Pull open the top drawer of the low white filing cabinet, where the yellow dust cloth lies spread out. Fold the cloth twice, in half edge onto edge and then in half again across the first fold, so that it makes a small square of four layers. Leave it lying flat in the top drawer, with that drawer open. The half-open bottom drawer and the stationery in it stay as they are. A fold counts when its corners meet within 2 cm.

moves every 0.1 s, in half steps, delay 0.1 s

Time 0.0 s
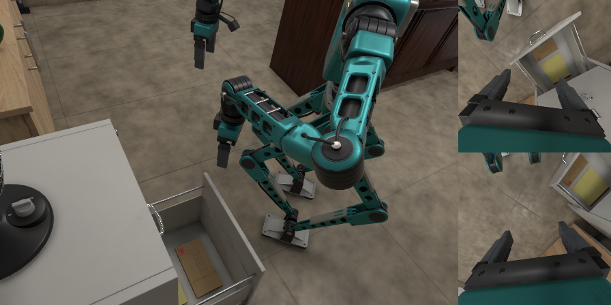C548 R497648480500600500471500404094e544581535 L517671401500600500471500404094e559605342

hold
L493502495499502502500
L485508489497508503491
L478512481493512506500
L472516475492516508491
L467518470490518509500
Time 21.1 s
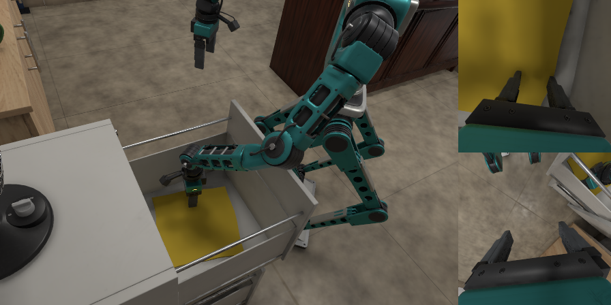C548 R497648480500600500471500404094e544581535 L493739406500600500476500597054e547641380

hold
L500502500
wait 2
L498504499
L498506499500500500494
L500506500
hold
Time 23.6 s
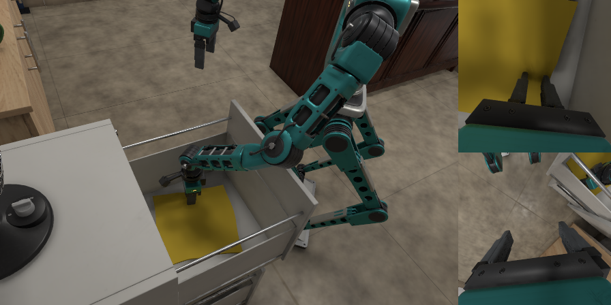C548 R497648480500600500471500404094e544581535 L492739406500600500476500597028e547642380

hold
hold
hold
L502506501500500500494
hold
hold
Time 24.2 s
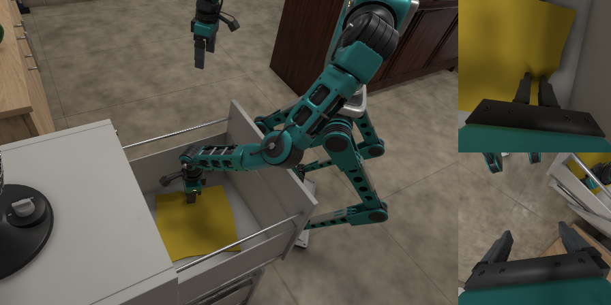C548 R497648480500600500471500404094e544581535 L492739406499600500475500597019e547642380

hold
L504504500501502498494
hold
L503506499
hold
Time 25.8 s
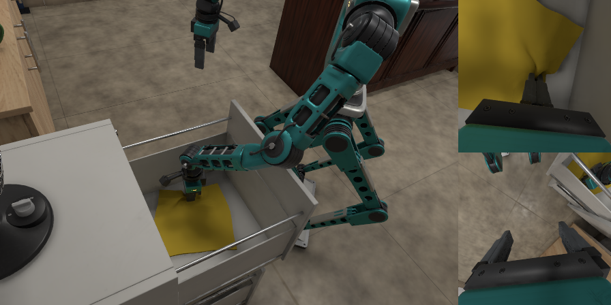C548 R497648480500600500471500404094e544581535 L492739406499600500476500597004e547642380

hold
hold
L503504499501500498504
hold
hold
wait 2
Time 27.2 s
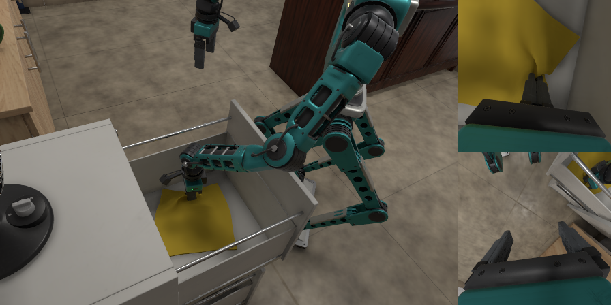C548 R497648480500600500471500404094e544581535 L493733404500600500476500597004e548639375

L506460485
L505460483
L505462478
L504464476
L504466476
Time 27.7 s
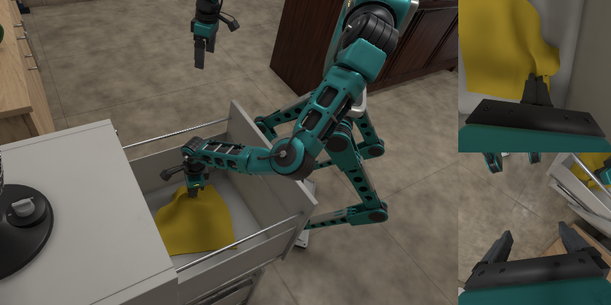C548 R497648480500600500471500404094e544581535 L494723400500600500476500597004e551633365

L504472476
L504478476
L504484480
L502492490
hold
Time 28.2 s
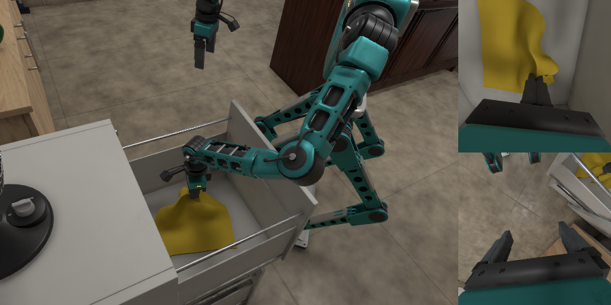C548 R497648480500600500471500404094e544581535 L495716394500600500476500597004e552629359

hold
hold
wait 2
L501504492
L503510484
L505516478
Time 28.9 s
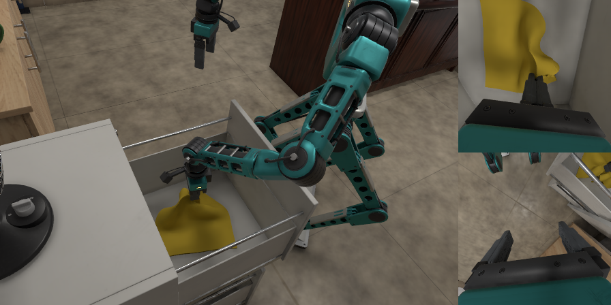C548 R497648480500600500471500404094e544581535 L496718392500600500476500597004e553629359

L503520477
L504526476
L506532476
L506534476
L505532478
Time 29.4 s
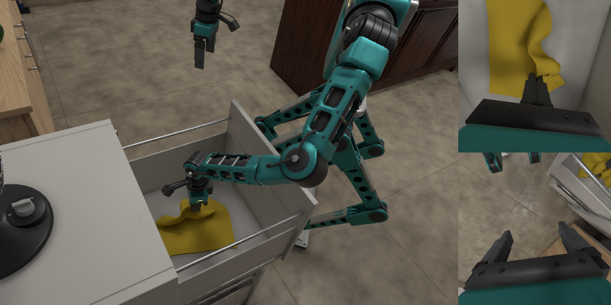C548 R497648480500600500471500404094e544581535 L497725386500600501476499597004e554631360

L506530481
L505528485
L503524488
L501516492
hold
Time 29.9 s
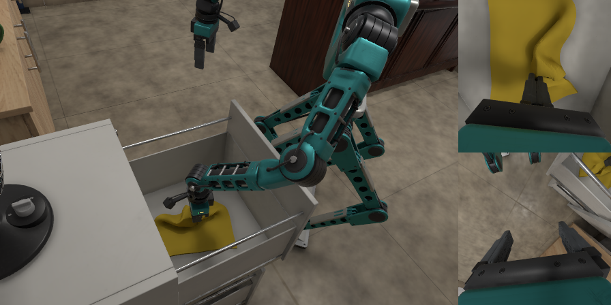C548 R497648480500600500471500404094e544581535 L499732381500600500476500597004e554633362

L500502500
hold
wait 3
L500500500500500500532
hold
hold
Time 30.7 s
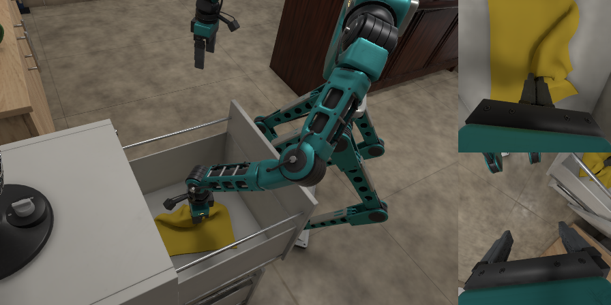C548 R497648480500600500471500404094e544581535 L498732382500600500476500597020e554633362

hold
hold
hold
L500498500
L502490501
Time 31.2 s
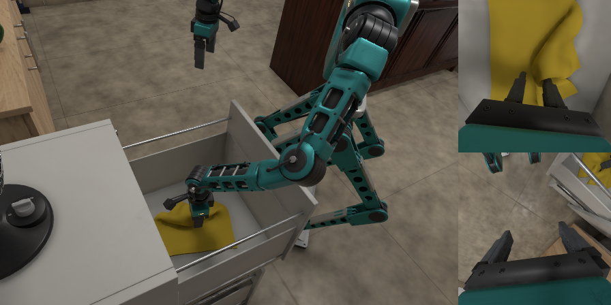C548 R497648480500600500471500404094e544581535 L499732382500600500476500597036e554633362

L502482501
L500474504
L500472511
L504478517500498500500
L506482522500496500500
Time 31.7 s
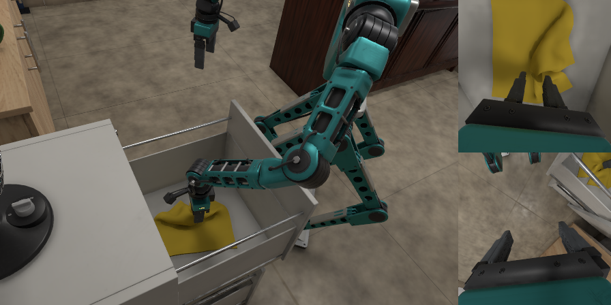C548 R497648480500600500471500404094e544581535 L499726385500600500475500597036e555630359

L504480530500496500500
L506480535500494500500
L507484540500492500500
L507490544500492500500
L504498545500492500500
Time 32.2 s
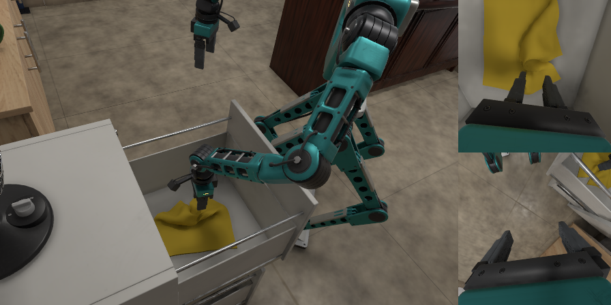C548 R497648480500600500471500404094e544581535 L500721394499600500469500595036e555631359

L504504545501492498500
L503506543500492500500
L503510538500492500500
L503512532500492500500
L501512522
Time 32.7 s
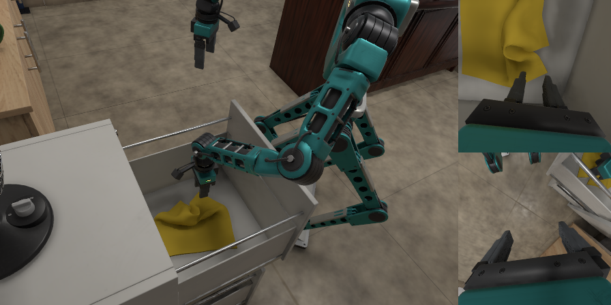C548 R497648480500600500471500404094e544581535 L501724405500600500462500592036e554636365

L500506511500498500500
hold
hold
L500510500500504500505
L499520502500506500500
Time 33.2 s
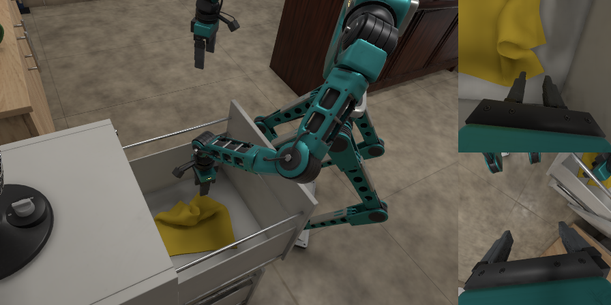C548 R497648480500600500471500404094e544581535 L501726406500600500463500593037e553637367

L498530504500508500500
L499534502500510500497
L501532503500510500500
L500526500500508500500
L500524500
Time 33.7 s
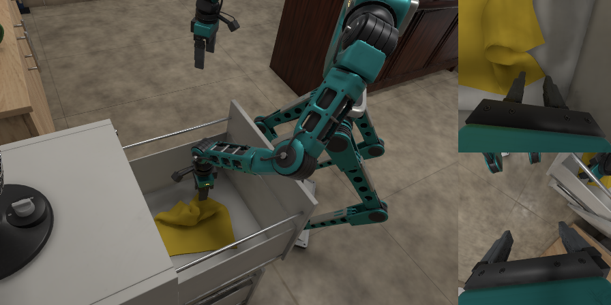C548 R497648480500600500471500404094e544581535 L501733407500600500470500595038e552640371

L500522500
L499520502
L497516501
L500514500
L502512501
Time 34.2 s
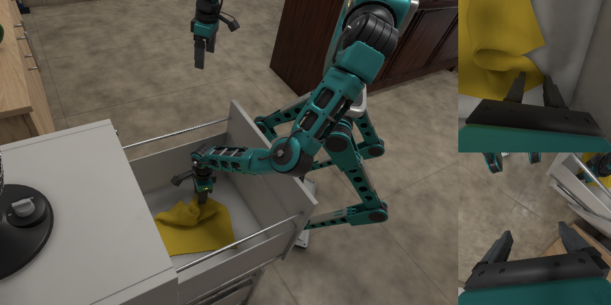C548 R497648480500600500471500404094e544581535 L501739407500600500470500595038e552642375

L500506500
hold
L500504500500500500494
hold
hold
hold
